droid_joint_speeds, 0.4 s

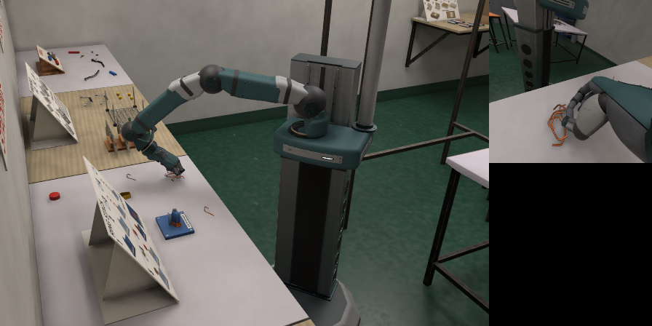R joints 67 71 59 91 -141, 214 -458 21, -42 3 -91, 13 99 -3, 0, tips 18 40 106, 19 53 108, 7 44 66. Torso joints 705. Base. Camera 1541 435 916, -80 -37 -47, -42 91 2

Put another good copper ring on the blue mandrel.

[-0.28, -0.46, 0.73, -0.93, 1.12, 1.00, 0.002, 0.004, -0.001, 0.000, 0.000, 0.000, 0.000, 0.003, -0.007, 0.000, 0.000, 0.000, 0.000]
